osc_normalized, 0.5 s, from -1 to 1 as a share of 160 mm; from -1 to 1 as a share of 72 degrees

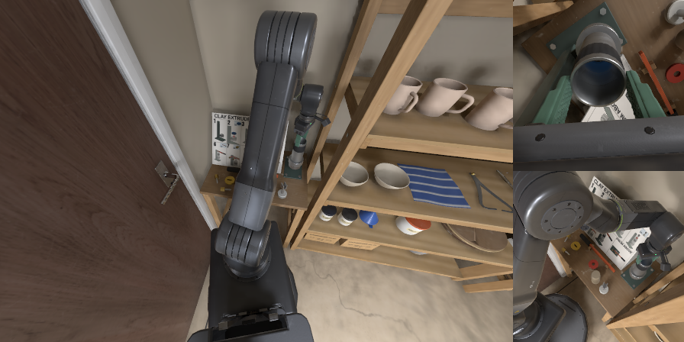R 509 -312 244, 0 0 -100, -70 72 0, 57. Camera -93 -12 794, 62 -9 -78, -14 -99 0

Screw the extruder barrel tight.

[-0.001, 0.001, -0.002, -0.001, -0.001, -0.808, 0.15]
